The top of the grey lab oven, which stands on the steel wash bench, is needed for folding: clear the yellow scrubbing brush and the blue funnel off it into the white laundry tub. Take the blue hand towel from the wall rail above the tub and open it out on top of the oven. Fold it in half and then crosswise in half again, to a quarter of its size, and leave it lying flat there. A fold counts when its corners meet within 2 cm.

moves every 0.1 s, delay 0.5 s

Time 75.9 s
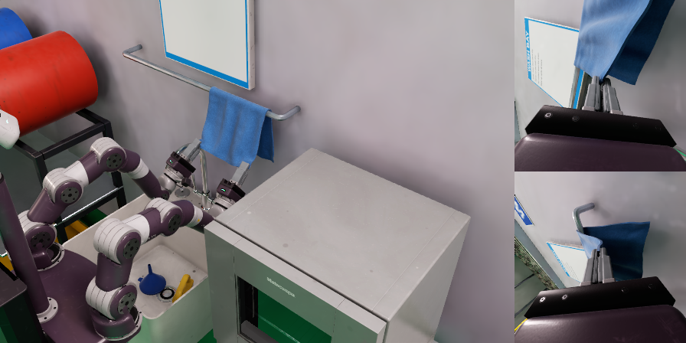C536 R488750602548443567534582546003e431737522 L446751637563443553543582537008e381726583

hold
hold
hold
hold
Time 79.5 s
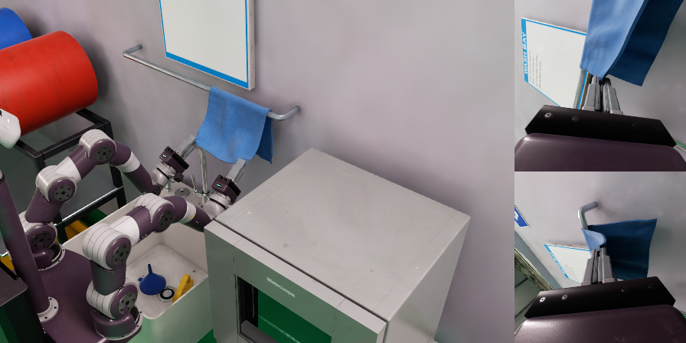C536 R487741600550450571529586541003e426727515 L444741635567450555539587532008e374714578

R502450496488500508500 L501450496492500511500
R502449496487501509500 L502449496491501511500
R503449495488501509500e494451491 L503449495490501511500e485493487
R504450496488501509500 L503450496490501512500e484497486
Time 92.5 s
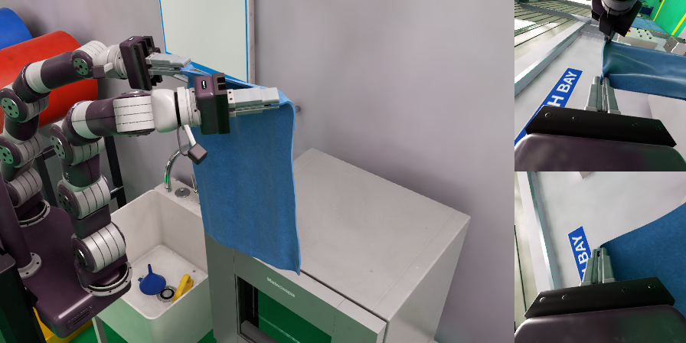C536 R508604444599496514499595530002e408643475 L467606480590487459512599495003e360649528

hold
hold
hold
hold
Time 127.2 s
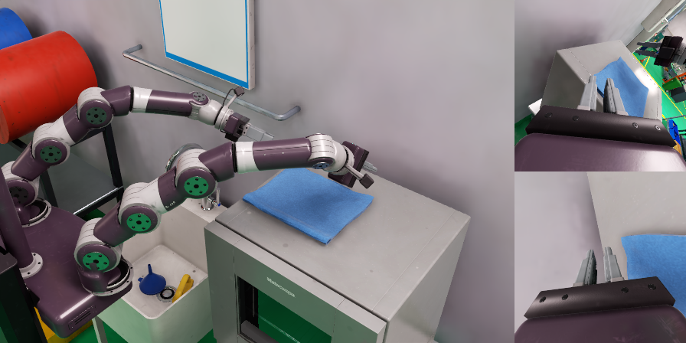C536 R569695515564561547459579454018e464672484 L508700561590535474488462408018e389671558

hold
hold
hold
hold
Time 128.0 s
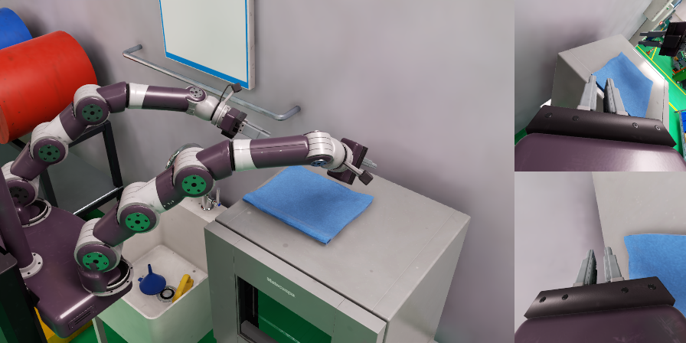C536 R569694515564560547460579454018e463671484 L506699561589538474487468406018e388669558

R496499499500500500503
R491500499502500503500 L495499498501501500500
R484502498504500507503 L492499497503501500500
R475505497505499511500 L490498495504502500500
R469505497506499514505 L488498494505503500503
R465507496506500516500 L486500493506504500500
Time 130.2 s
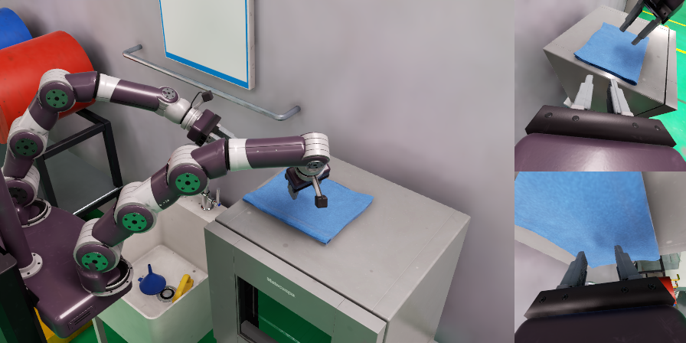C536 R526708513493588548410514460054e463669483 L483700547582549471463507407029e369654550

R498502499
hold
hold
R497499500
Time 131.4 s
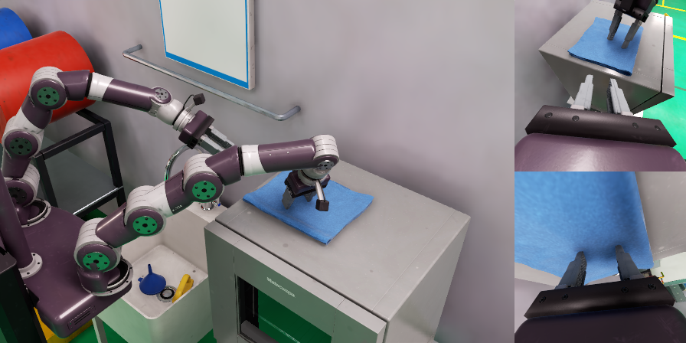C536 R524718515480591537411499455054e468677487 L480700546581550470460512409029e367653549

R494501489501517501500
R494501488501519501500
R495501489501519500500
R494501490501518500500
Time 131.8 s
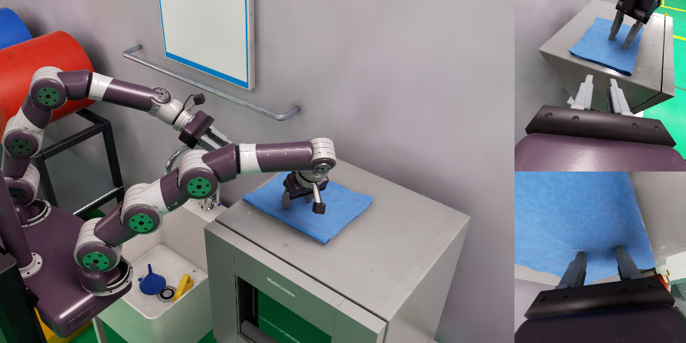C536 R524718513485590541407501464054e464671485 L480700546581550470460512409029e367653549

R494502492501517501500
R494502493501515501500
R495502494500512500500
R495502495500509500500
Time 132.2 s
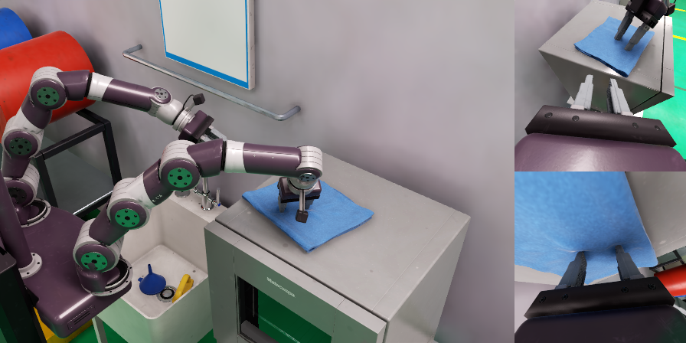C536 R522718509496589545400501490054e455663481 L480700546581550470460512409029e367653549

R496502497500505501500
hold
hold
R498502499500501500500
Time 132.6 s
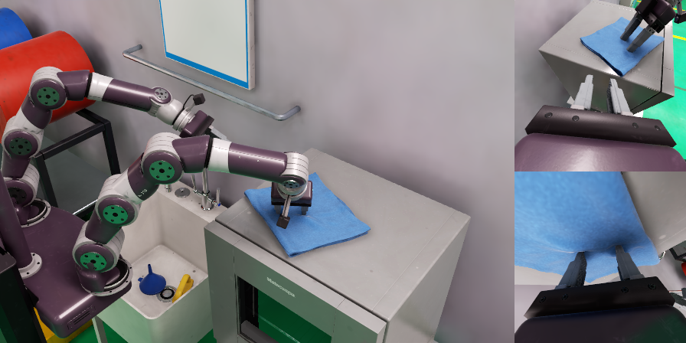C536 R520718506507588547401501513054e448658480 L480700546581550470460512409029e367653549

R497502498500505500500
R496502496500509500500
R495502495501512500500
R494501494501513500500
R494501494501513500500
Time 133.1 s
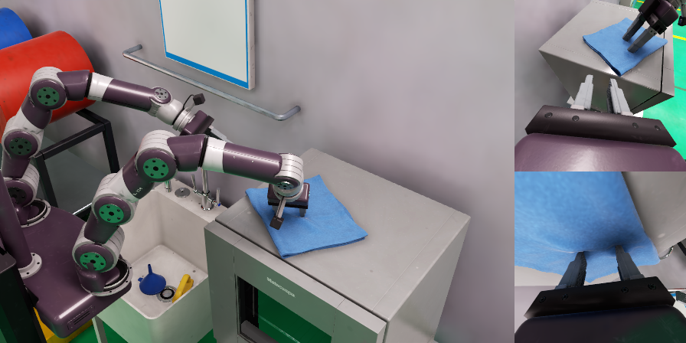C536 R520718505508588547401500517054e447657479 L480700546581550470460512409029e367653549

R494502495501514500500
R494502495502515500500
R494501495502516499500
R493502495501516499500
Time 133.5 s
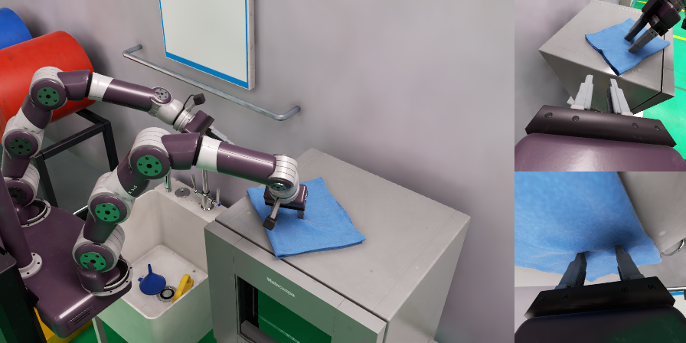C536 R519718504516587547405501531054e442654479 L480700546581550470460512409029e367653549

R492502495501516500500
R491502496501516500500
R491502496501516499500
R491502497501516499500
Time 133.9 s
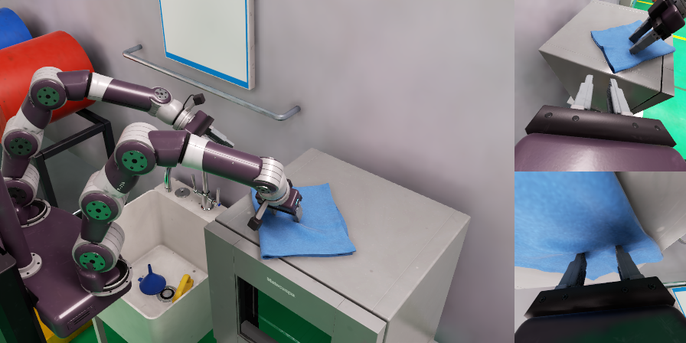C536 R517718502527585545414500551054e434651479 L480700546581550470460512409029e367653549

R491502497501516499500
R491503498500515499500
R490503498500514500500
R490503498501514500500
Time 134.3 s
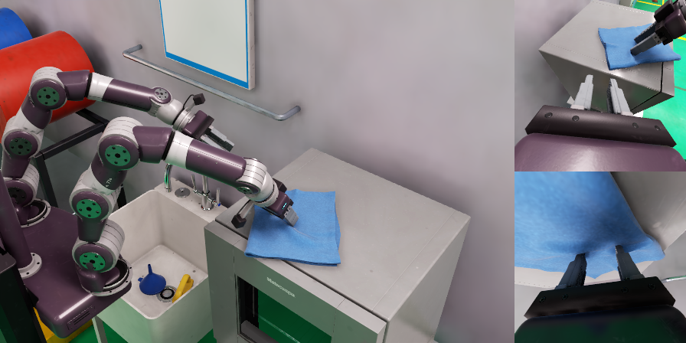C536 R515718500539584539429500570054e426648480 L480700546581550470460512409029e367653549

R491503498501513499500
R491503499500512500500
R492503499500510500500
R495503499500506500500
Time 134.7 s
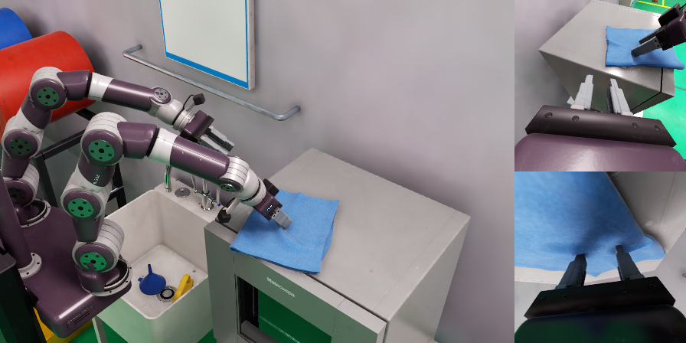C536 R512718498549582530447501585054e418646481 L480700546581550470460512409029e367653549

hold
hold
R497503500
R495503500500498502500
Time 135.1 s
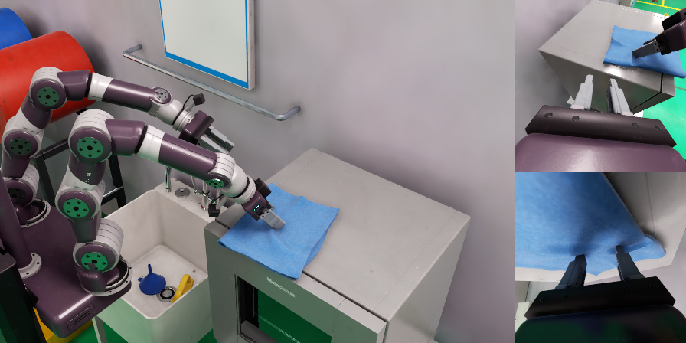C536 R509718498556580521464501593054e413645481 L480700546581550470460512409029e367653549

R492502499500496502500
R490502498499494502500
R490502498499492502500
R491502498500493502500
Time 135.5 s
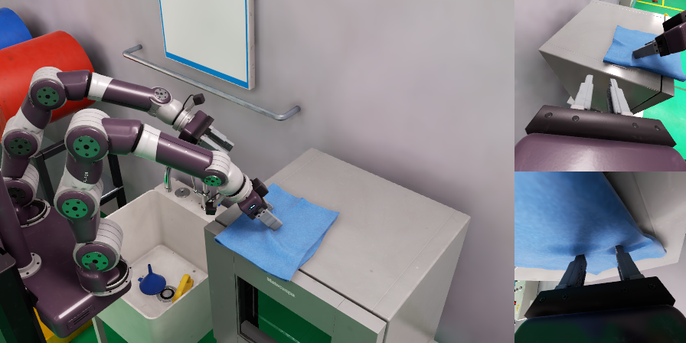C536 R509718497557580519468501595054e412645481 L480700546581550470460512409029e367653549

R492502498500494502500
hold
hold
hold
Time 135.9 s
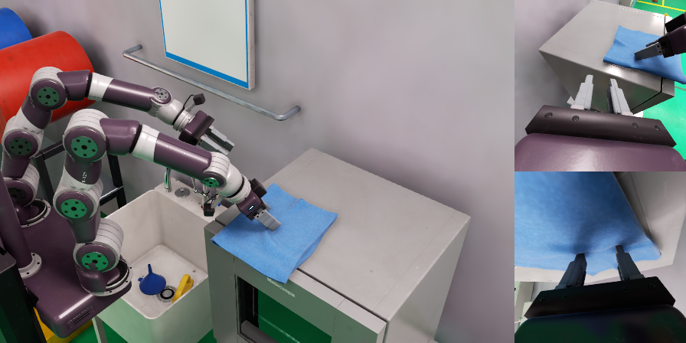C536 R507718497554581522461500592054e411645481 L480700546581550470460512409029e367653549

hold
hold
R497491500
R498481500499498500497e495495500 L497500498501501500503
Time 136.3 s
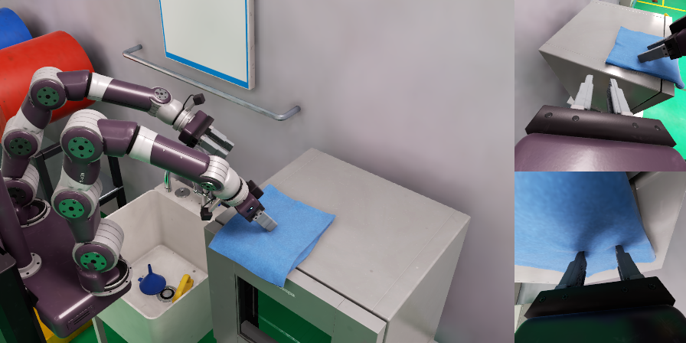C536 R505718496552582526455500589054e411645480 L480700546581550470460512409029e367653549

R501478497498494495500e494495499 L494501495504503498500
R503480494497490491500e495497499 L491502491507506496500
R503485492497488489500e496499499 L490503489508508495500
R504489491497488488500e497499499 L490502488509508495500
R505491491496488488500e499499499 L490504488509508495500
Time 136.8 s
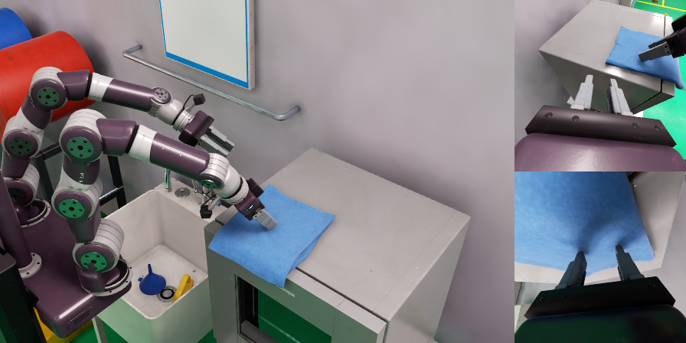C536 R505714496551582526454500589051e410644480 L480700545581550470459512410032e367652549

R505491492495488488500 L490504489509508495503
R505491492495489487500 L490503489509508494500
R505490492495489486500 L490503489509508494500
R503491491495489487500 L490504488509508495500
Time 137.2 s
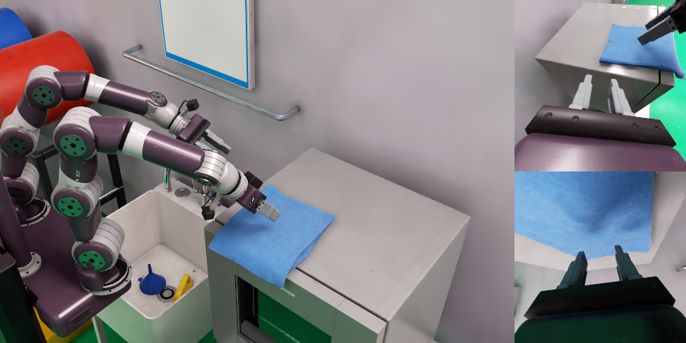C536 R507707493558575532441513580051e408643480 L476701541581548468451526417032e365651548

R503492490495489487500 L490504487509509495500
R503493488495490486500 L490504487509509494500
R503495486495491485497 L490505486510509493503
R501496485496491485500e506500495 L490506485510509492500
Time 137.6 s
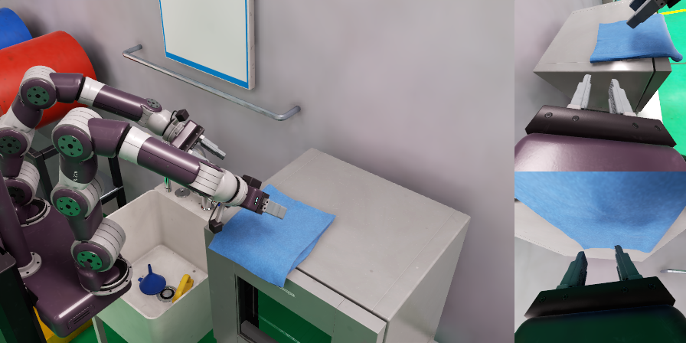C536 R510704489565566537432530566051e408643479 L473703536582545464445542428035e362651546

R500496483496491485500e508500493 L490506484510509492505
R500498482495492485500e509502492 L490506484511509492500e498500496
R500499481495493484500e510504491 L490507483511509492506
R499499480496493484500e512504489 L490507483511509492500
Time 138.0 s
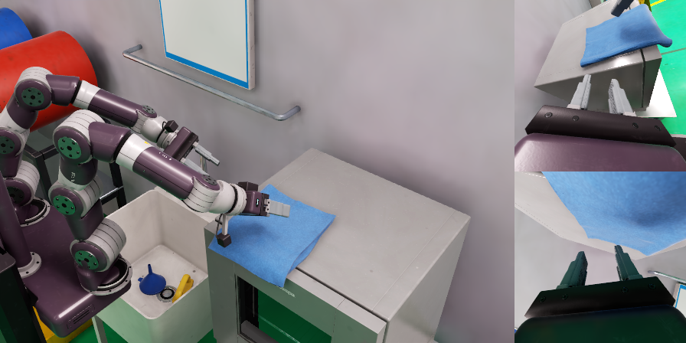C536 R512701484571555543430549552048e409644478 L469706530581543460441557443035e360651545

R499499480495493484500e514504487 L490507483511509491500
R499499480495494483500e515505485 L490507483511509491500
R499499480496495483500e515507484 L490507483511509491500e500501497
R499500480496495484500 L490507483510509490503
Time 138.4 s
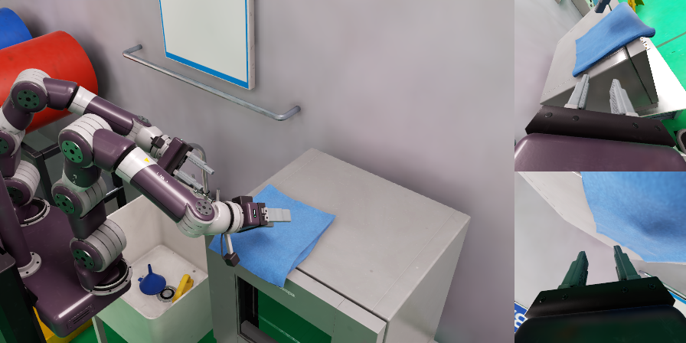C536 R512701476576541550438567540048e413645475 L465709523581540456443572461041e358652543

R498501480495496484497 L491508482510509490504
R496504479496497483497 L493508482511509490500
R493507479497497483500 L494508482511509490500
R491510479497497484500 L495508481511508489500
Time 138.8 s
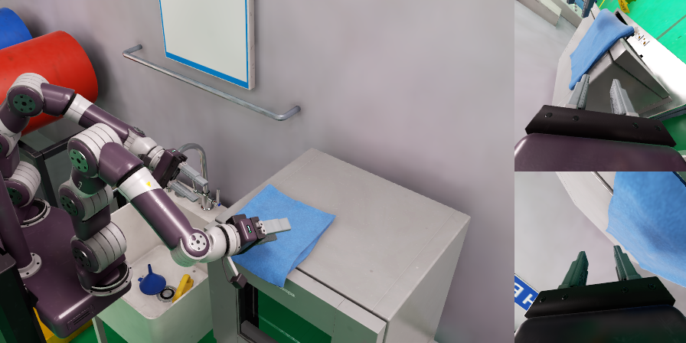C536 R512700466580526555453584529048e419647468 L461712515580536452450585482041e357653542

R489513479497498485500 L497509480511508489500
R487515479497498485500 L499509480511508489503
R486517479498499486500 L500509479510508488500
R487521481498500486500 L501509479510507488500
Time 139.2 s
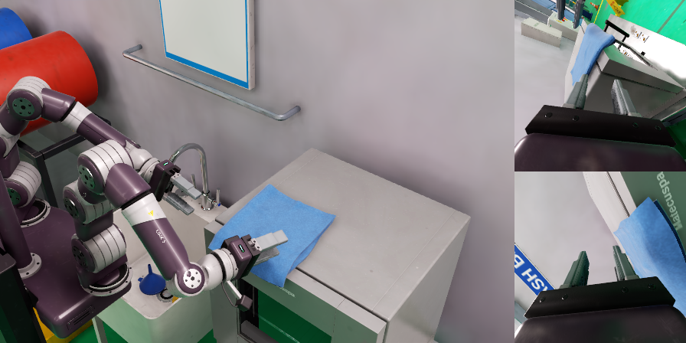C536 R511702457581509558474594520045e426652458 L459716507579532447464593502045e358656540

R490524486498500487500 L503508481509506490500
R495527494499500489500 L507507483507504492500
R499528501500500492500 L510504486506503494500
R502523504500501495500 L509503491504502497500
